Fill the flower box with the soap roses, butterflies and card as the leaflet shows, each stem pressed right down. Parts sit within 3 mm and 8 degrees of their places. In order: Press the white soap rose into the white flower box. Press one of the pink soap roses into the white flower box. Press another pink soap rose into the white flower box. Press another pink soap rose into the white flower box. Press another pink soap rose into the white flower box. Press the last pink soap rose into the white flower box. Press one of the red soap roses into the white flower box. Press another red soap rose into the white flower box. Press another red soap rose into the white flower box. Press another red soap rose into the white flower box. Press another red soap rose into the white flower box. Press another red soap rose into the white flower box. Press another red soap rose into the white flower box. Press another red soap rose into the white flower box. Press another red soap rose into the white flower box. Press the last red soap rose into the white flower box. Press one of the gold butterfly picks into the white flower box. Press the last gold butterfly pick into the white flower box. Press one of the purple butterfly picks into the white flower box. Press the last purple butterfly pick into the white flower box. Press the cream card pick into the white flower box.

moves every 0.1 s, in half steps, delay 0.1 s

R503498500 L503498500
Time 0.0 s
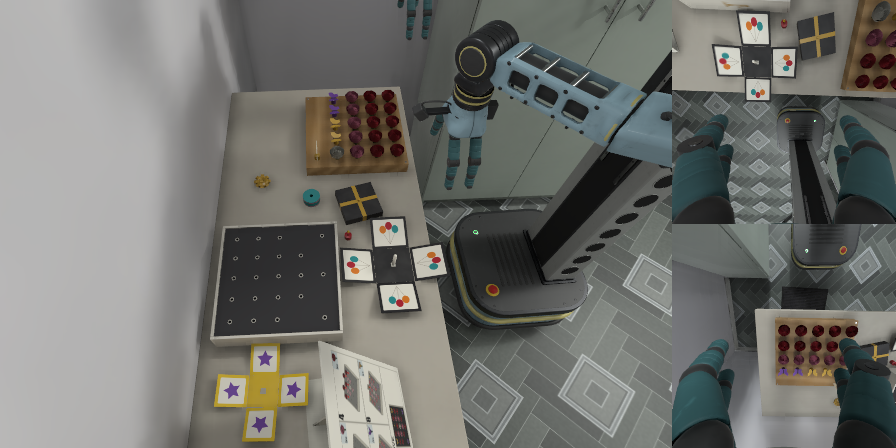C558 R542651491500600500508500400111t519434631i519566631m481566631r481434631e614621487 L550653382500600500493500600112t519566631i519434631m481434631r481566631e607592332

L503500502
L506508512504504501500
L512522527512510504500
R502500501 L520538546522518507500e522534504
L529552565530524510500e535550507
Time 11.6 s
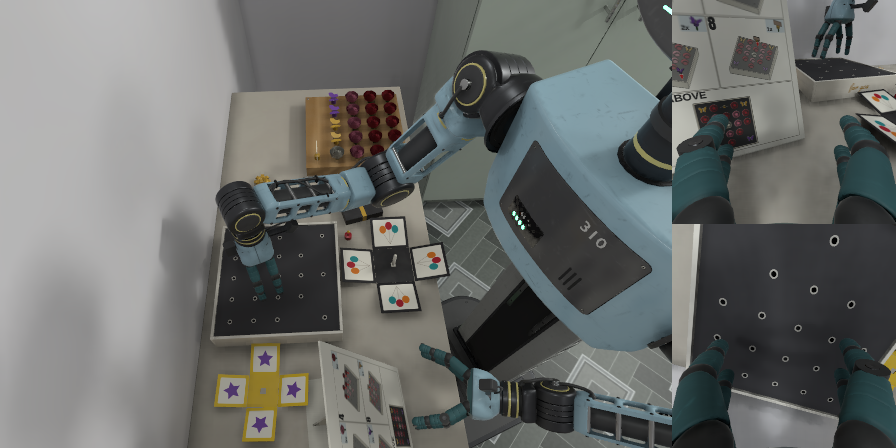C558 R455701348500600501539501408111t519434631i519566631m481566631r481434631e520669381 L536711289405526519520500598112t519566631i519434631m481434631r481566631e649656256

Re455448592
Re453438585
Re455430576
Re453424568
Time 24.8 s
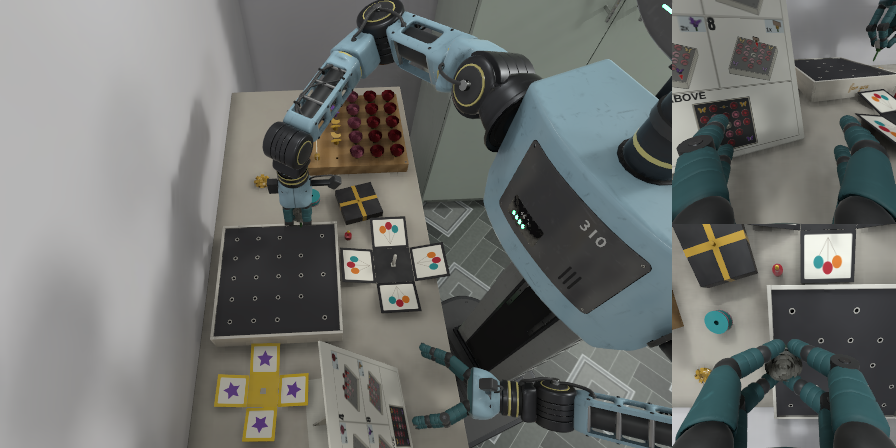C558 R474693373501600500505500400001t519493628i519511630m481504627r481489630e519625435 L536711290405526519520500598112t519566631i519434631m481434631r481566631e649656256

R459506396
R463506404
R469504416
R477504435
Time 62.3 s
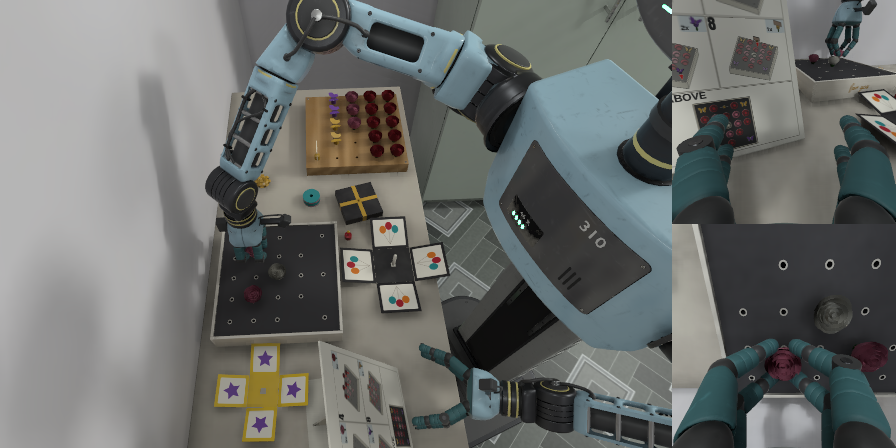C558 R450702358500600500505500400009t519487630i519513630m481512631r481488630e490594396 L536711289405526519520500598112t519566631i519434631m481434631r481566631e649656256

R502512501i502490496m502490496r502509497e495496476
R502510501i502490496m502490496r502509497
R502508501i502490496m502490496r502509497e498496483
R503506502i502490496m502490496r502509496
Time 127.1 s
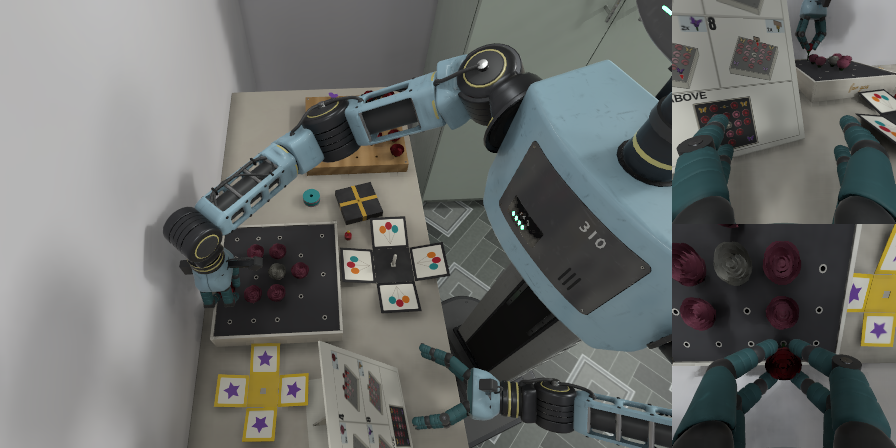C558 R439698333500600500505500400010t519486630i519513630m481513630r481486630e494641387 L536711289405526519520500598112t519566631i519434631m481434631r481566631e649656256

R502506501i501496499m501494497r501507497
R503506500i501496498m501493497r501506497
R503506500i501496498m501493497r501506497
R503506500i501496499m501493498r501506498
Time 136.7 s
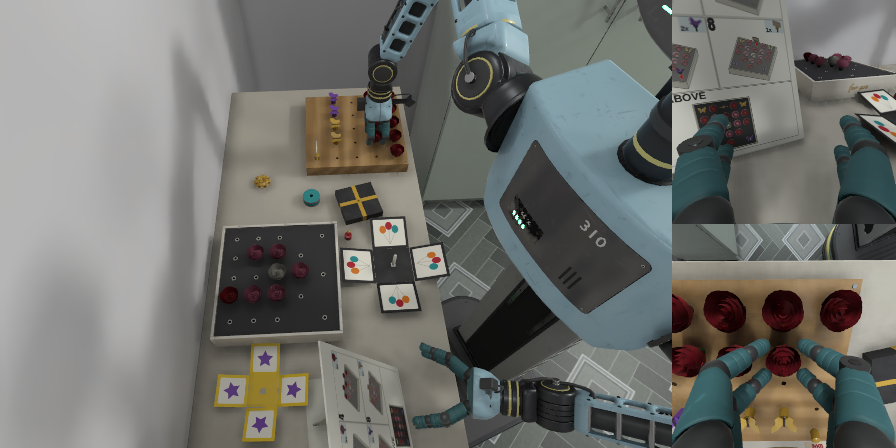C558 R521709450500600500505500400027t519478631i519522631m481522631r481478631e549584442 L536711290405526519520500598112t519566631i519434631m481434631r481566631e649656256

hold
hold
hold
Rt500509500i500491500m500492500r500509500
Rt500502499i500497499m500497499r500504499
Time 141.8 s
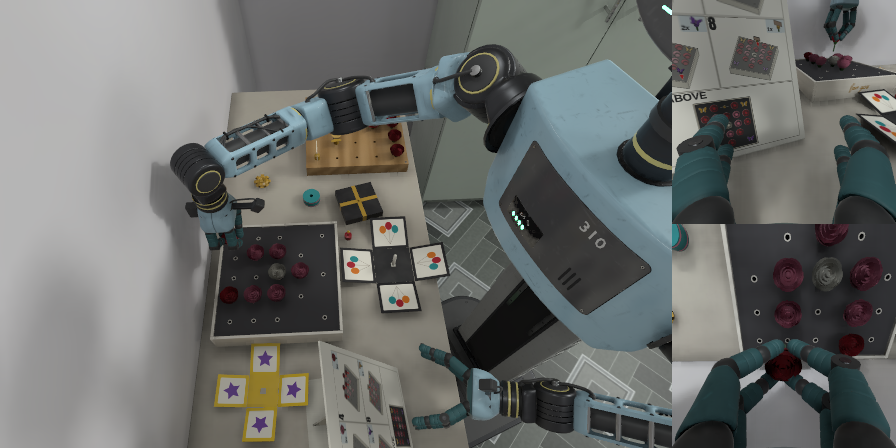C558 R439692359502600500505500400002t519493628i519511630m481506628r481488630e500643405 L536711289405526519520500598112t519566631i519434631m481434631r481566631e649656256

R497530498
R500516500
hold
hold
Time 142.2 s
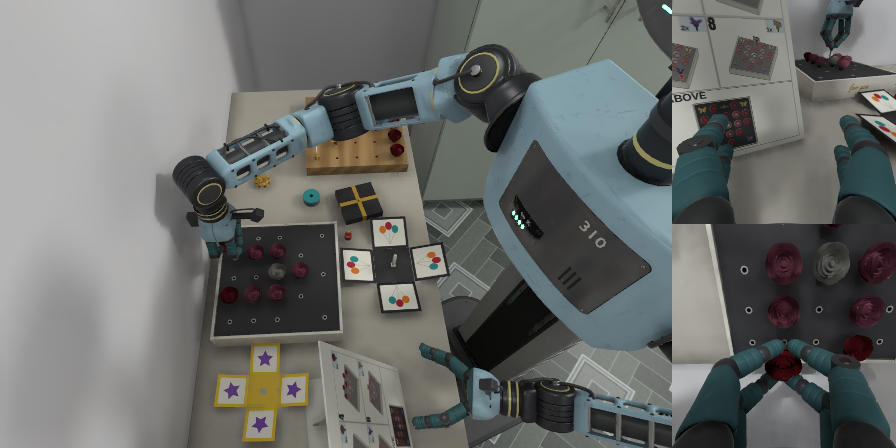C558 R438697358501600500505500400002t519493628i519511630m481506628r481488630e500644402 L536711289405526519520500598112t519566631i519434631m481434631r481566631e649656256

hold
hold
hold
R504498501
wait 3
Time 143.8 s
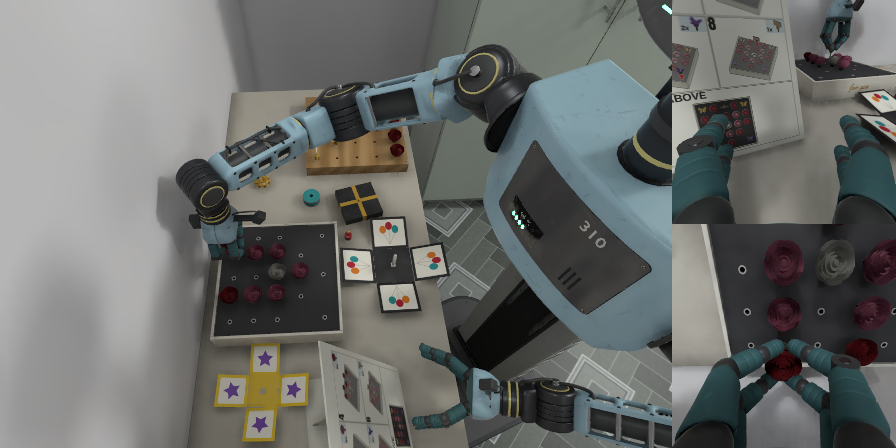C558 R438699358500600500505500400002t519493628i519511630m481506628r481488630e501645402 L536711289405526519520500598112t519566631i519434631m481434631r481566631e649656256

R503510500
R503512500
R503512500
R504512501
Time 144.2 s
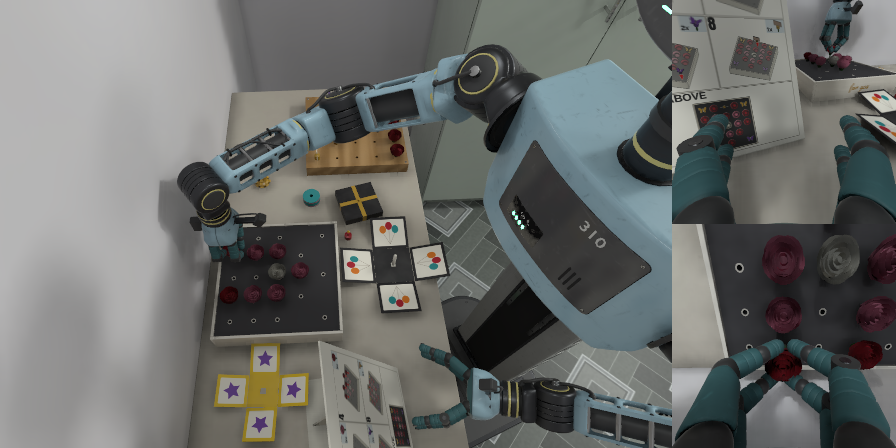C558 R438701358500600500505500400002t519493628i519511630m481506628r481488630e501646402 L536711289405526519520500598112t519566631i519434631m481434631r481566631e649656256

R504512501
R502512501
R503512500
R501512498
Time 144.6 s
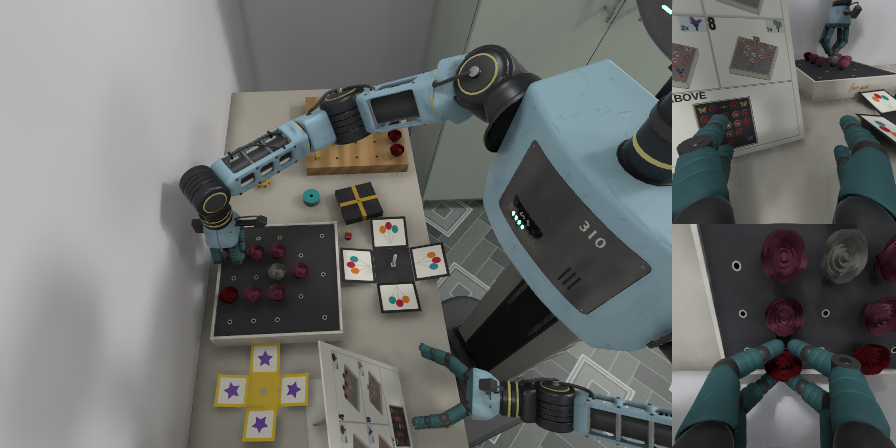C558 R438703358500600500505500400002t519493628i519511630m481506628r481488630e501646402 L536711289405526519520500598112t519566631i519434631m481434631r481566631e649656256

R503512500
R503510500
R503508500
R504506498
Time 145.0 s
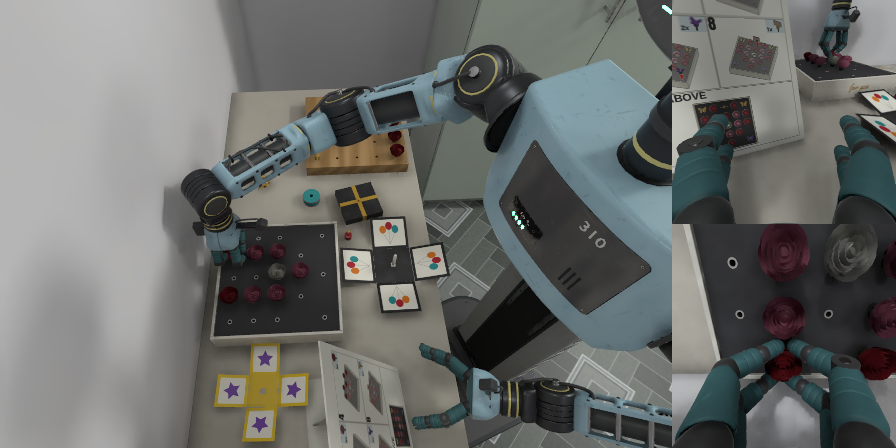C558 R438705358500600500505500400002t519493628i519511630m481506628r481488630e502647401 L536711289405526519520500598112t519566631i519434631m481434631r481566631e649656256

R503506500
R503510500
R503498500
hold
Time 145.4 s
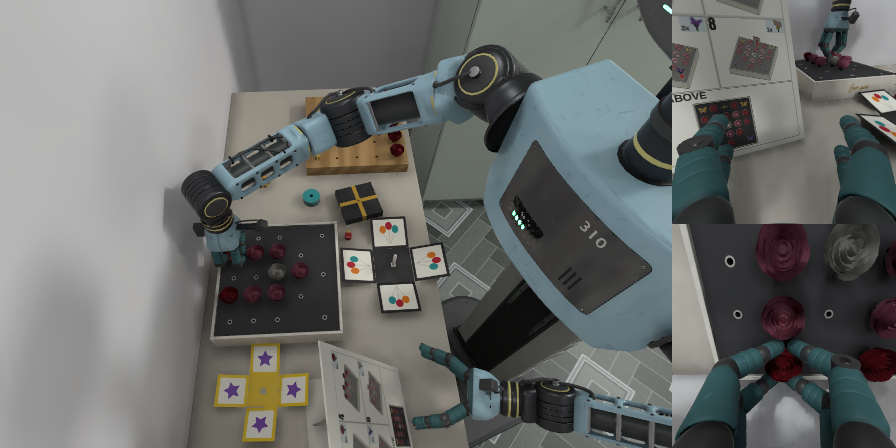C558 R438706358500600500505500400001t519493628i519511629m481506628r481489630e501647401 L536711289405526519520500598112t519566631i519434631m481434631r481566631e649656256

hold
hold
hold
hold
R504498501t499501500
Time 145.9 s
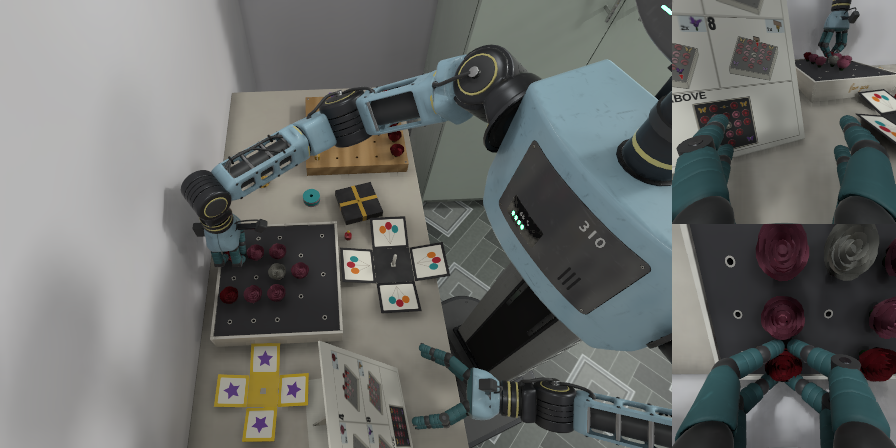C558 R438706358500600500505500400002t519493628i519511629m481506628r481488630e501647401 L536711289405526519520500598112t519566631i519434631m481434631r481566631e649656256

Rt499497501i500496498m500502500r500505498
Rt500490502i500504500m500510502r500496500
Rt500486503i500510501m500515503r500490501
Rt500487503i500511502m500515503r500489502
Rt500493501i500509501m500512502r500491501
Ri500504501m500505501r500496501
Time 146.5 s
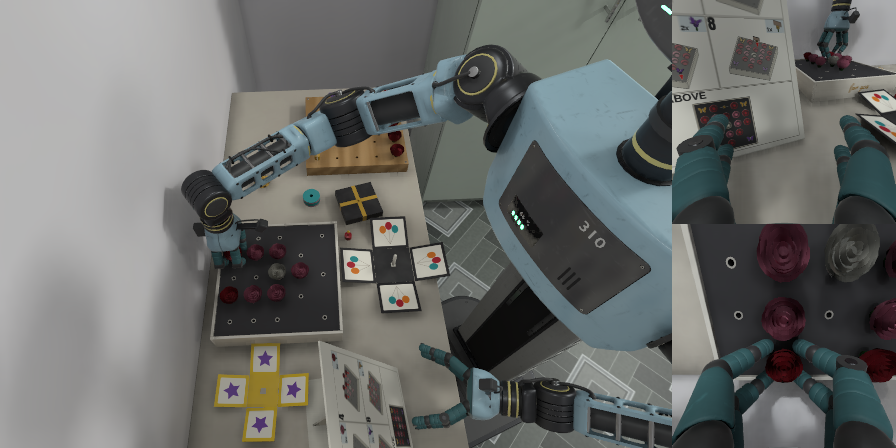C558 R438706358500600500505500400022t519480631i519519630m481518630r481481631e502647401 L536711289405526519520500598112t519566631i519434631m481434631r481566631e649656256

Ri500501500m500501500r500499500
Rm500499500r500501500
hold
Rm500499500
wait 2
R501486498
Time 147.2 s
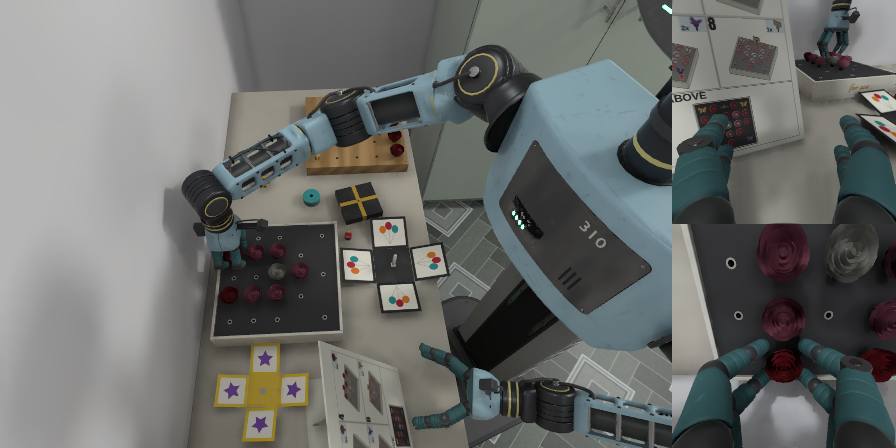C558 R438706358500600500505500400028t519478631i519522631m481522631r481478631e502647401 L536711289405526519520500598112t519566631i519434631m481434631r481566631e649656256

R501470498
R503450502
R508440509
R525442534
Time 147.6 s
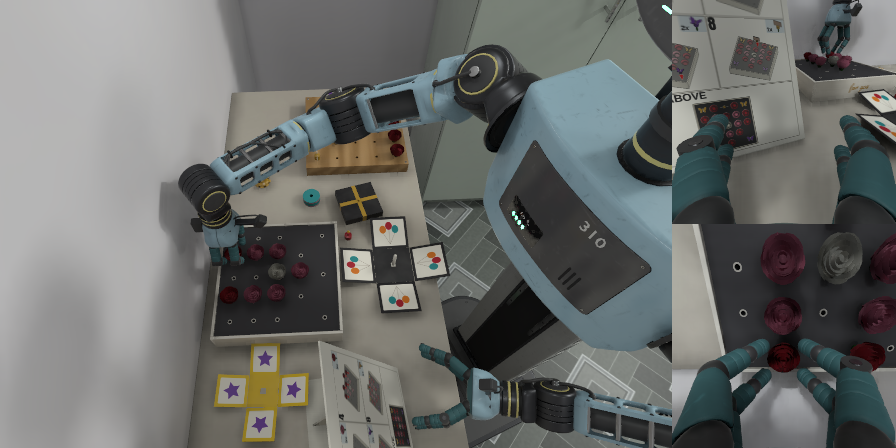C558 R438700358500600500505500400028t519478631i519522631m481522631r481478631e501646402 L536711289405526519520500598112t519566631i519434631m481434631r481566631e649656256

R545454560
R565474583
R578488595
R583496599
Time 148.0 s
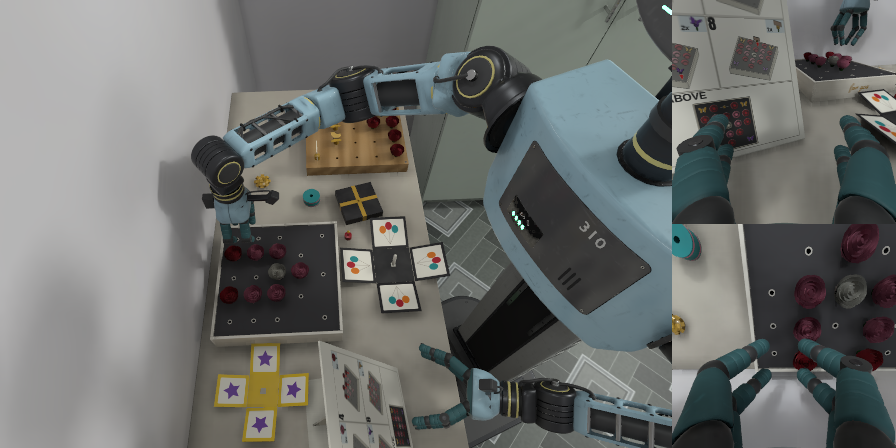C558 R446693368499600500505500400028t519478631i519522631m481522631r481478631e506643413 L536711289405526519520500598112t519566631i519434631m481434631r481566631e649656256

R583496599
R580496599
R580496599
R579496598e539294555
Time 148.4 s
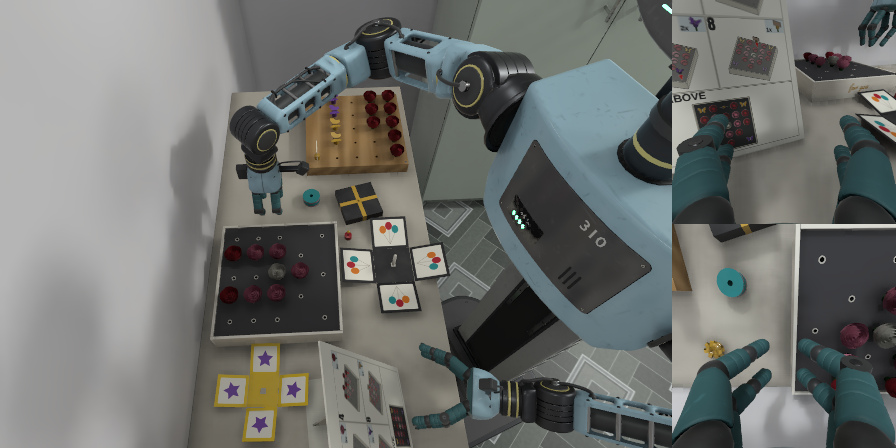C558 R462693388499600500505500400029t519477631i519522631m481522631r481478631e520625436 L536711290405526519520500598112t519566631i519434631m481434631r481566631e649656256

R580496596e527278518 Le502500501
R579496598
R578498599
R577496604
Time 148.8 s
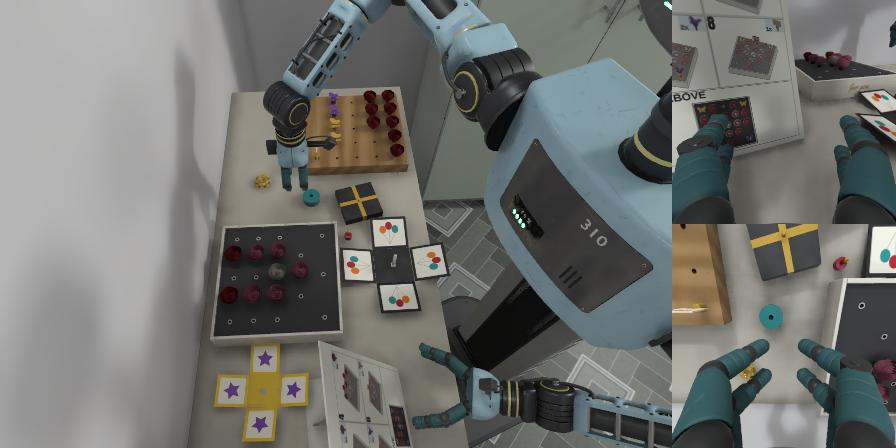C558 R473693403499600500506500400029t519477631i519522631m481522631r481478631e524597439 L536711289405526519520500598112t519566631i519434631m481434631r481566631e649656256

R580500606
R582502607
R584502604
R582504603
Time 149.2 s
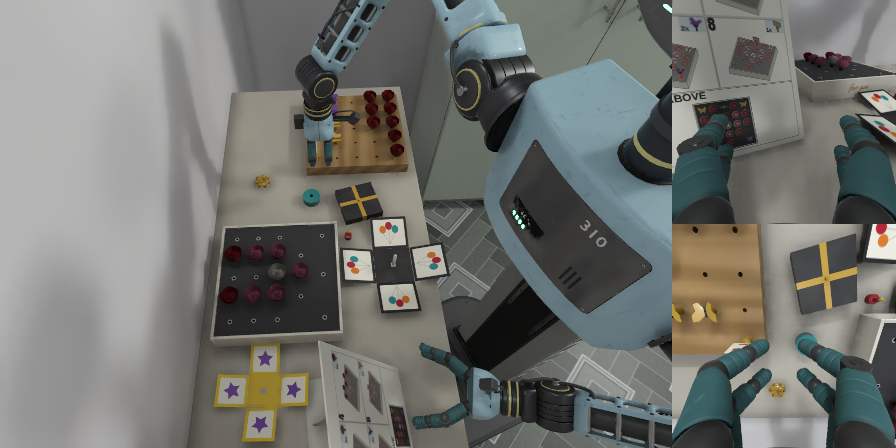C558 R489693424500600499505499400029t519477631i519522631m481522631r481478631e534578436 L536711290405526519520500598112t519566631i519434631m481434631r481566631e649656256

R583504599
R583502596
R582496593
R581496592
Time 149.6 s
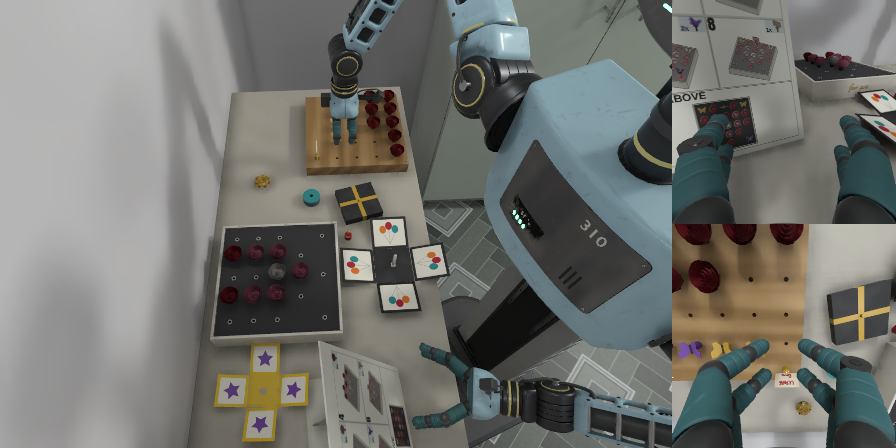C558 R503694441500600499505499400029t519477631i519522631m481522631r481478631e544574437 L536711290405526519520500598112t519566631i519434631m481434631r481566631e649656256

R580500589
R576510585
R569518578
R554528564
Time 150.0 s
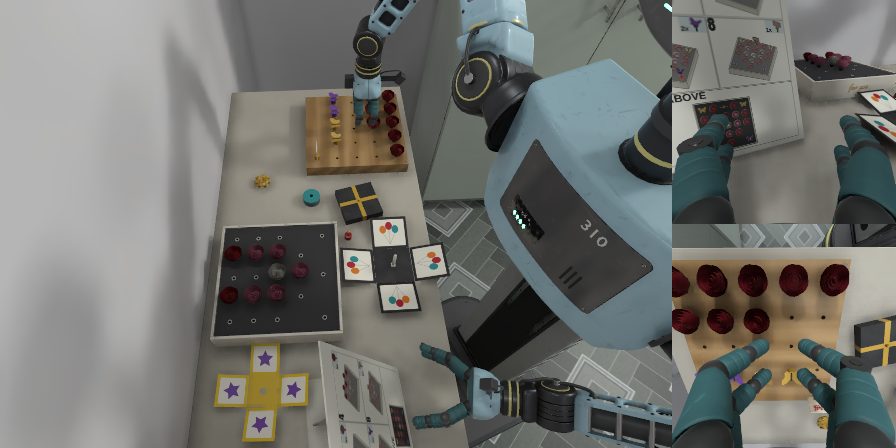C558 R516695456500600499505499400029t519477631i519522631m481522631r481478631e554576439 L536711290405526519520500598112t519566631i519434631m481434631r481566631e649656256

R539534548
R521534529
R509528514
hold
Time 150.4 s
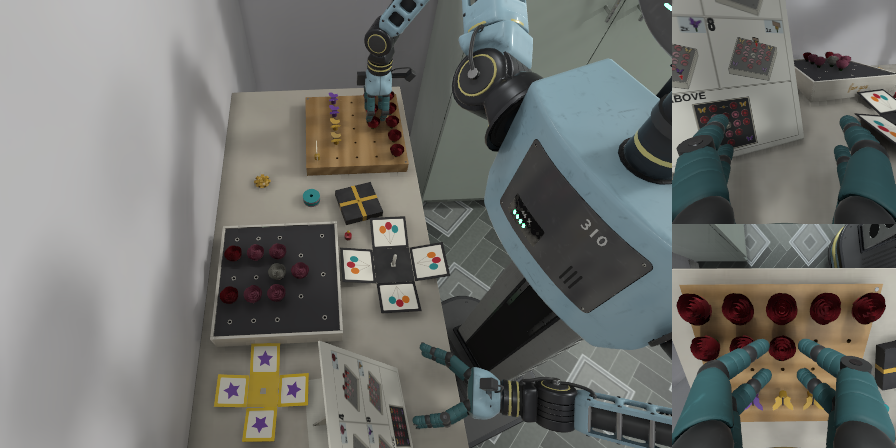C558 R521701463500600499505499400029t519477631i519522631m481522631r481478631e556581441 L536711290405526519520500598112t519566631i519434631m481434631r481566631e649656256

R500506500
hold
hold
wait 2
R498498496
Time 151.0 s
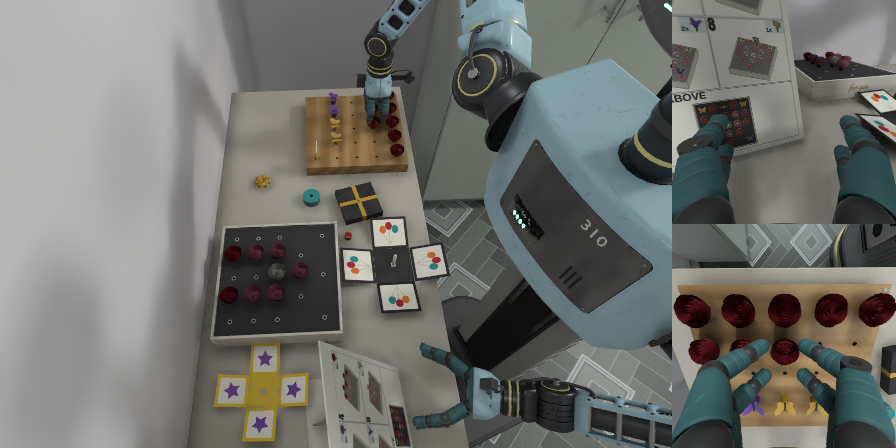C558 R521702464500600500505500400029t519477631i519522631m481522631r481478631e555582442 L536711290405526519520500598112t519566631i519434631m481434631r481566631e649656256

hold
R498500496
hold
hold
hold
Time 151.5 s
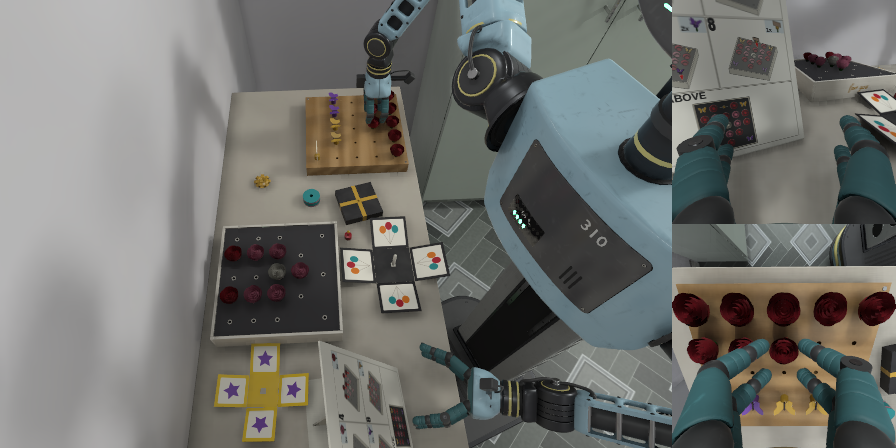C558 R521702463500600500505500400029t519477631i519522631m481522631r481478631e554582442 L536711290405526519520500598112t519566631i519434631m481434631r481566631e649656256

hold
R501502498
R501508498
R500514497
R500514497
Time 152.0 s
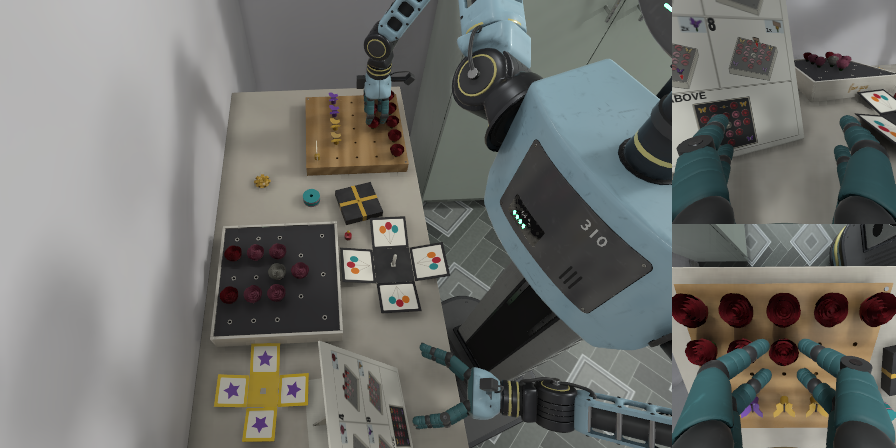C558 R521704463500600500505500400029t519477631i519522631m481522631r481478631e554583442 L536711290405526519520500598112t519566631i519434631m481434631r481566631e649656256

R500512497e486506502
R500512497
R500512497
R501512498
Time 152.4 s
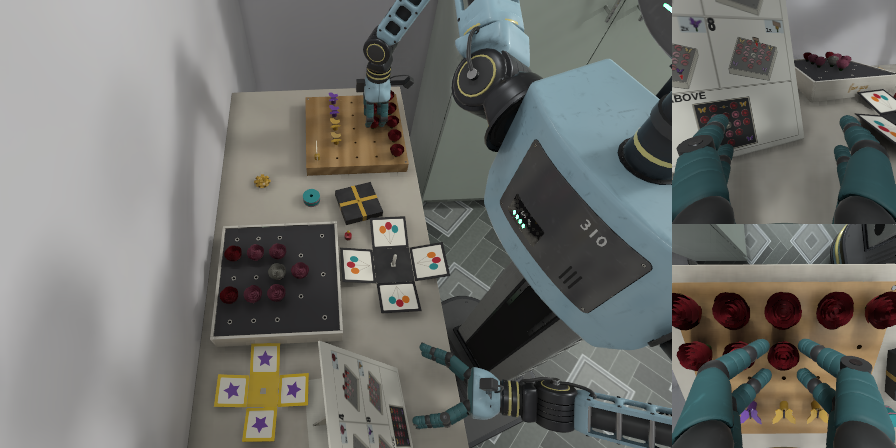C558 R521706463500600500505500400029t519477631i519522631m481522631r481478631e552584442 L536711290405526519520500598112t519566631i519434631m481434631r481566631e649656256

R501512498
R501512498
R498512499
R498510499
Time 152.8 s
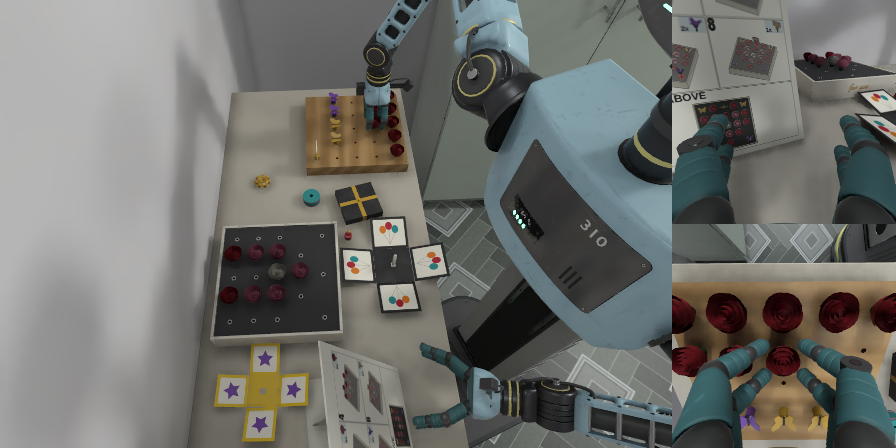C558 R521708463500600500505500400029t519477631i519522631m481522631r481478631e551586443 L536711290405526519520500598112t519566631i519434631m481434631r481566631e649656256

hold
hold
hold
Rt500503500i500497500m500496500r500504500
Rt500507500i500493500m500494500r500506500
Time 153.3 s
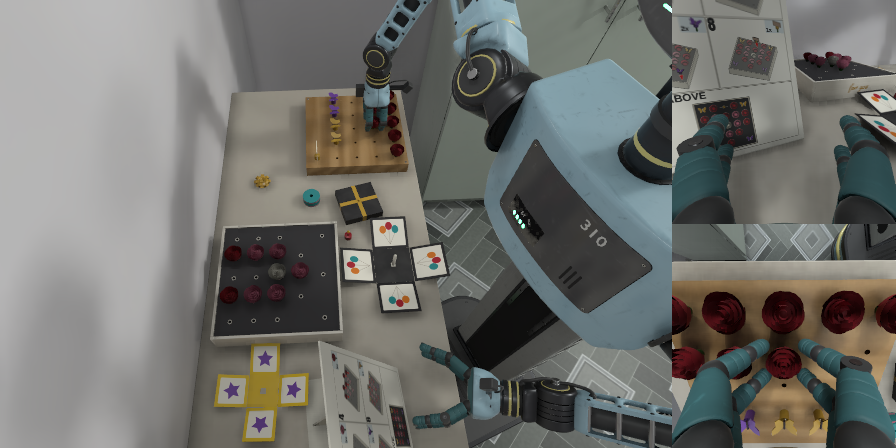C558 R521709463500600500505500400028t519477631i519522631m481522631r481478631e550587443 L536711290405526519520500598112t519566631i519434631m481434631r481566631e649656256

Rt500503499i500494498m500494498r500506498
Rt500505500i500495500m500495500r500505500
Rt500504500i500496500m500496500r500504500
Rt500503501m500497501
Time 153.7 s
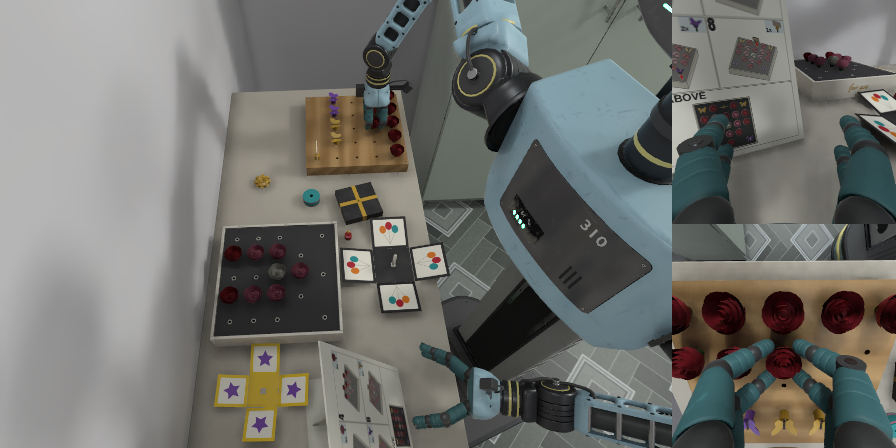C558 R521709463500600500505500400016t519483631i519516630m481516631r481484631e550587443 L536711290405526519520500598112t519566631i519434631m481434631r481566631e649656256

Rt500499500i500501500m500499500r500501500
Rt500502499i500495498m500494498r500506498
Rt500506497i500490496m500490495r500510495
Rt500505498i500492497m500491496r500509496
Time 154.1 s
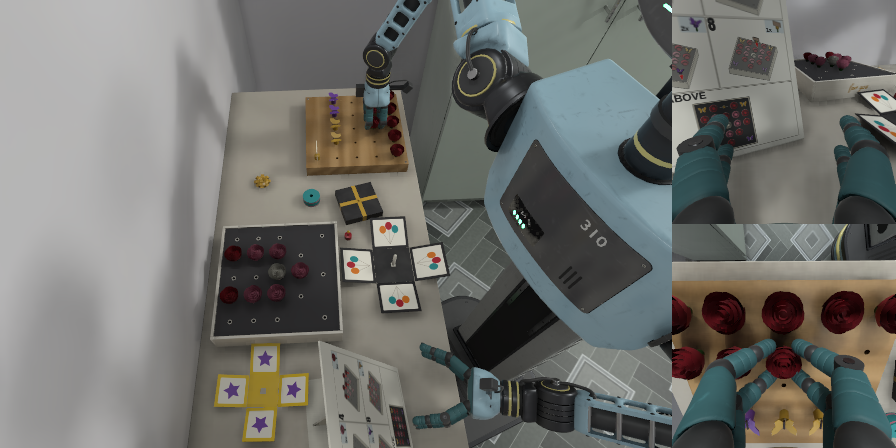C558 R521709463500600500505500400014t519485631i519515630m481514631r481485631e550587443 L536711290405526519520500598112t519566631i519434631m481434631r481566631e649656256

Rm500494498r500507498
hold
Rt500504499m500494498r500507498
Re510502503
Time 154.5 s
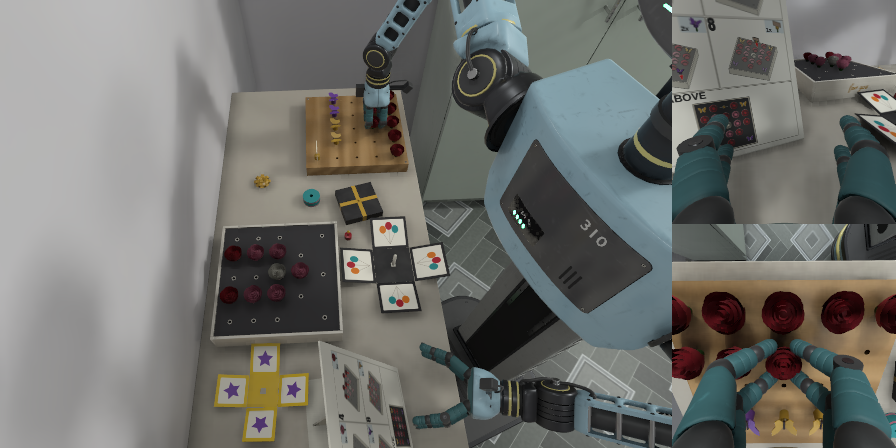C558 R521709463500600500505500400012t519485630i519514630m481513630r481487630e550587443 L536711290405526519520500598112t519566631i519434631m481434631r481566631e649656256

Re525508504
Re536514505
Re542518504
R501490498
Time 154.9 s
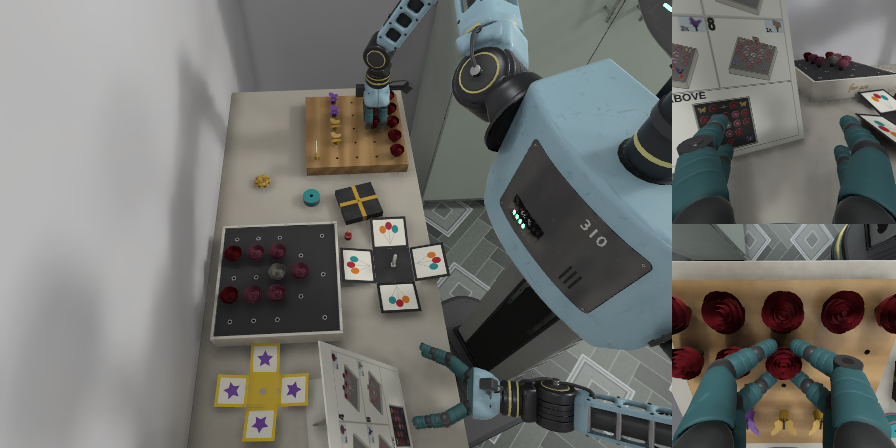C558 R521709463500600500505500400012t519486630i519514630m481513630r481487630e555589444 L536711290405526519520500598112t519566631i519434631m481434631r481566631e649656256

R501480498
R502464501
R500450500
R498432493
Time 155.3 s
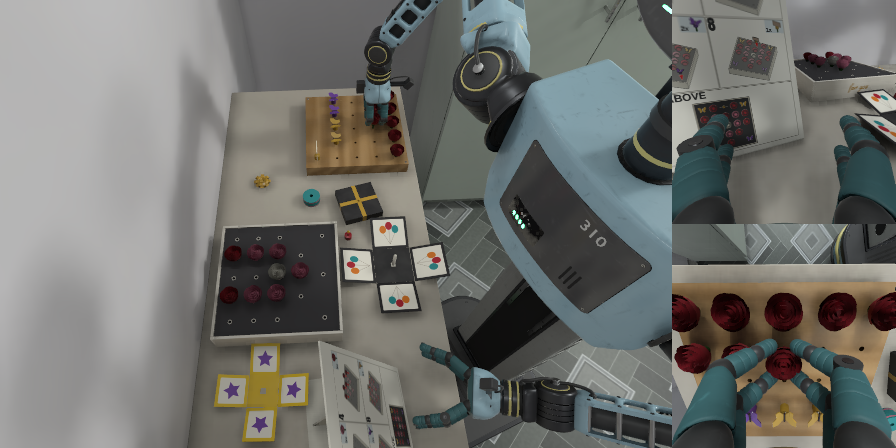C558 R521705463500600500505500400012t519486630i519514630m481513630r481487630e559588444 L536711290405526519520500598112t519566631i519434631m481434631r481566631e649656256

R497418485t500505498i500492497m500492497r500508497
R484416462t500506498i500491497m500491497r500509496
R466424436i500490496m500490496r500510495
R452446411r500510496
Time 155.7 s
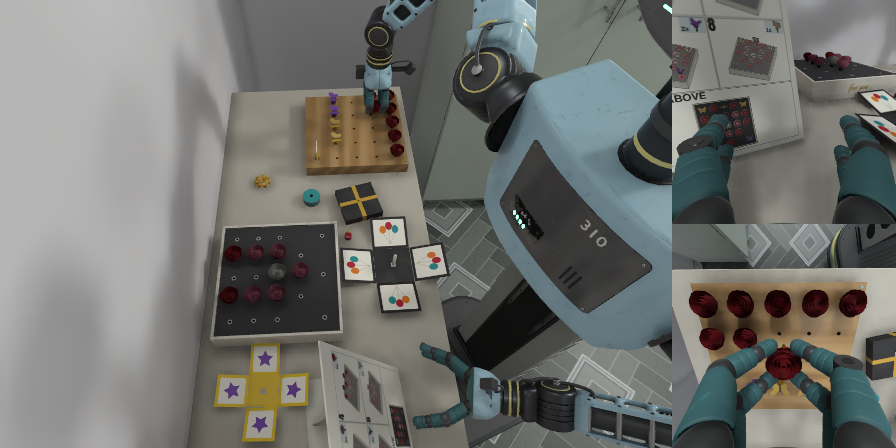C558 R519692460500600500505500400011t519486630i519514630m481513630r481487630e564580440 L537711290405526519520500598112t519566631i519434631m481434631r481566631e649656256

R444470395t499506498
R443490384m500492497
R439502378
R439504375
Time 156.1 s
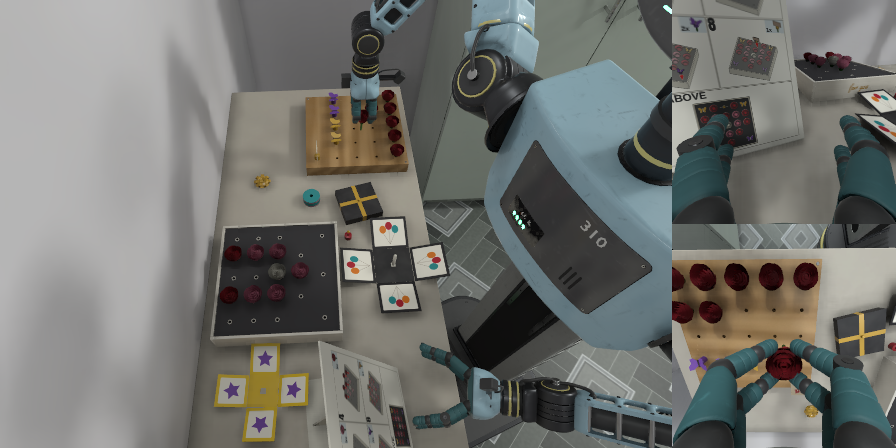C558 R510687442500600501505501400011t519486630i519514630m481511630r481488630e561574437 L536711290405526519520500598112t519566631i519434631m481434631r481566631e649656256

R436502376499502502500
R439500378
R443498381e444540518
R445498380
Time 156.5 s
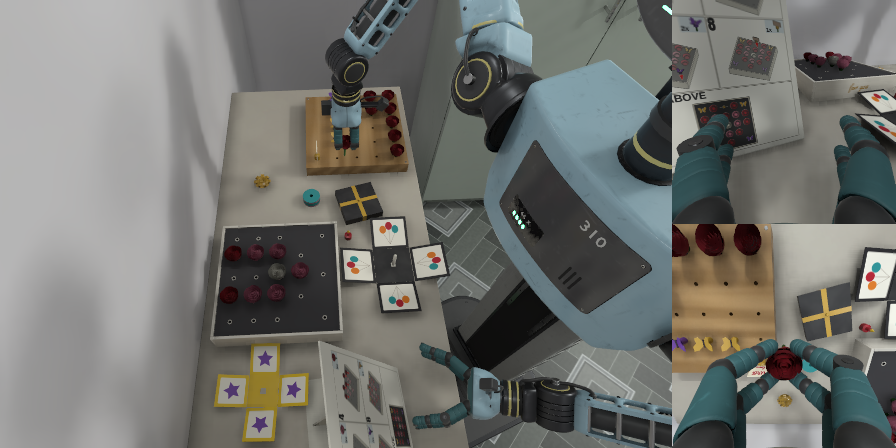C558 R499687421500600501504501400011t519486630i519514630m481511630r481488630e549576438 L536711290405526519520500598112t519566631i519434631m481434631r481566631e649656256

R444498379
R442498378
R441498377
R439496378
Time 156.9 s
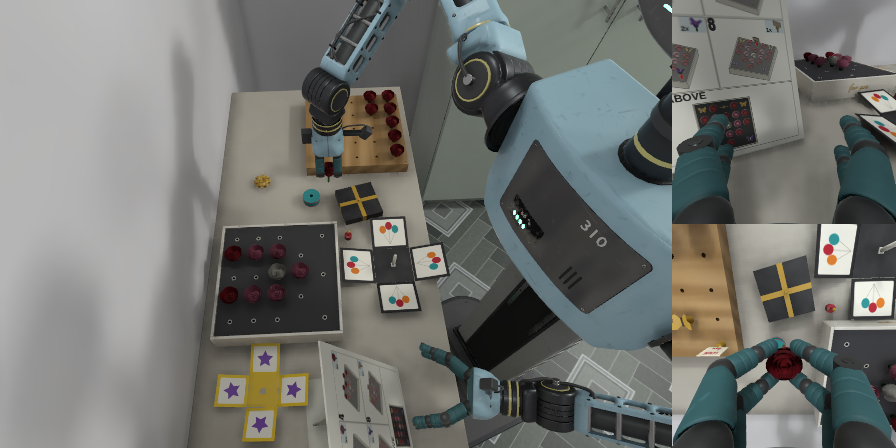C558 R489687400500600501505501400011t519487630i519514630m481511630r481488630e538587441 L536711290405526519520500598112t519566631i519434631m481434631r481566631e649656256

R441496380
R443496381
R443496381
R447498379
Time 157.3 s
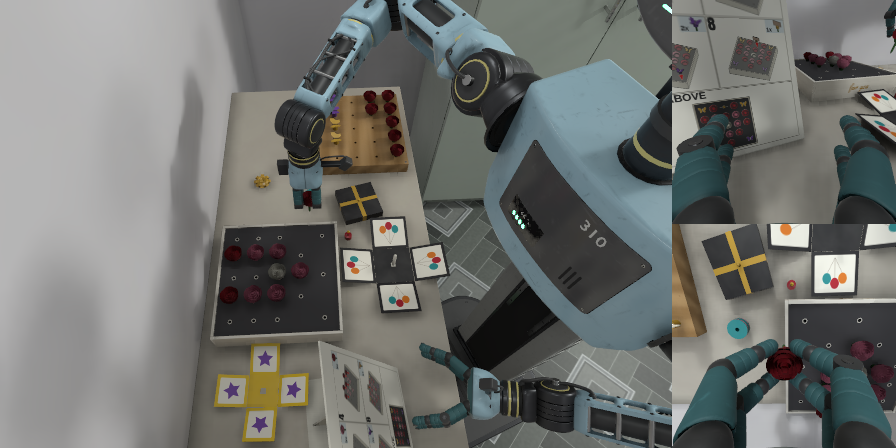C558 R479686379500600500504500400011t519487630i519514630m481511630r481488630e523609440 L536711290405526519520500598112t519566631i519434631m481434631r481566631e649656256

R448498377e421616412
R448500377
R444500382i500489496m500494498r500508497
R443500384
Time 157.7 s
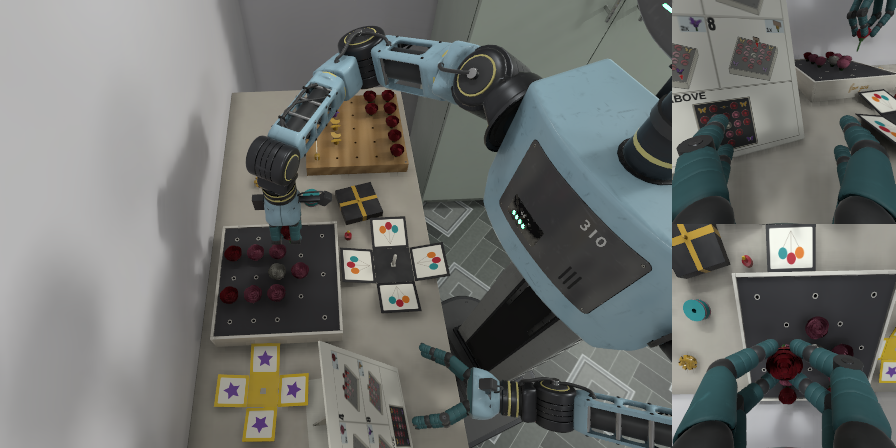C558 R469686358501600500504500400011t519487630i519514630m481511630r481489630e510632426 L536711289405526519520500598112t519566631i519434631m481434631r481566631e649656256

R443498384
R444498382
R443500384
R449508396
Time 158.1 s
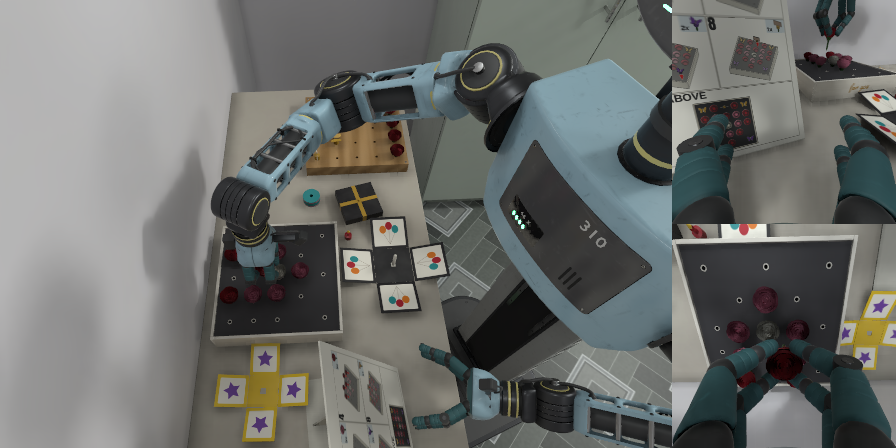C558 R459686337501600500504500400010t519487630i519513630m481511630r481489630e499640405 L536711289405526519520500598112t519566631i519434631m481434631r481566631e649656256

R461520412
R475536441
R484546468
R493544487
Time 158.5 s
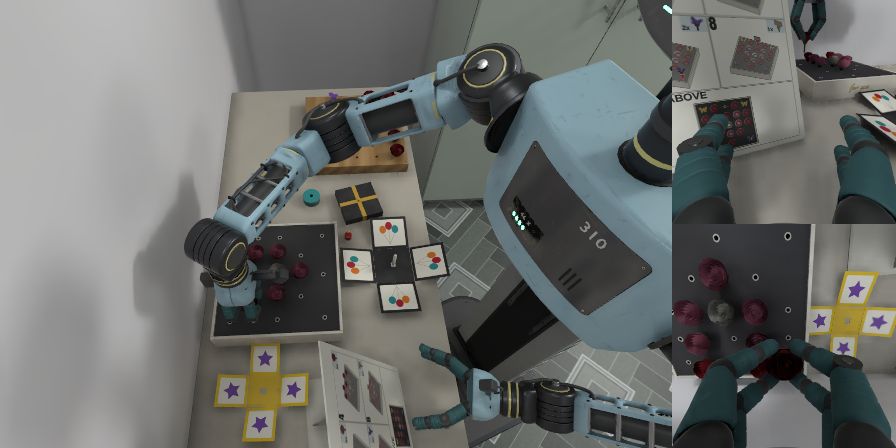C558 R452690323501600501504501400010t519487630i519513630m481511630r481489630e494641387 L536711289405526519520500598112t519566631i519434631m481434631r481566631e649656256

R498536496
R502522501
R502512501
R502504501
